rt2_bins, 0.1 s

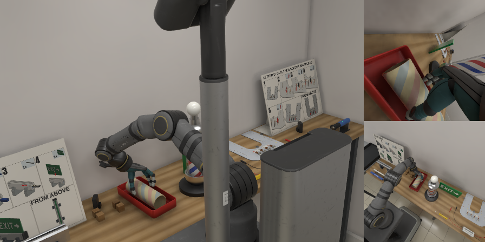R 529 6 51, -29 -2 -96, 9 -100 -1, 68, tips 13 -1 105, 18 79 106, 3 79 106. Base. Camera -574 607 831, 75 -54 -39, -60 -80 -6

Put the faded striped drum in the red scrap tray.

0 129 128 142 128 128 128 23 128 126 128 128 131 128 128 130 128 128 128 128
